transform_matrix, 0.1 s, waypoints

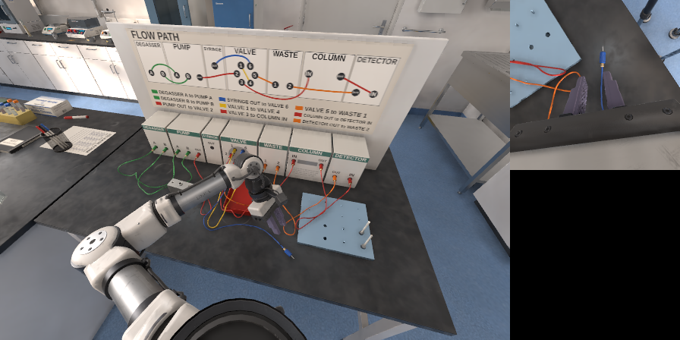R 568 -152 93, -37 -35 -86, -69 72 0, 26. Base. Head -11 44. Camera 251 -15 660, 71 -13 -69, -19 -98 0
matrix: -0.621 -0.693 -0.365 0.568 -0.599 0.721 -0.350 -0.152 0.506 0.001 -0.863 0.093; gripper: 0.026
base: 0.000 0.000 0.000
head: -0.188 0.767

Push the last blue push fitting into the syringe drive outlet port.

matrix: -0.744 -0.509 -0.433 0.545 -0.441 0.861 -0.254 -0.159 0.502 0.001 -0.865 0.059
head: -0.186 0.767
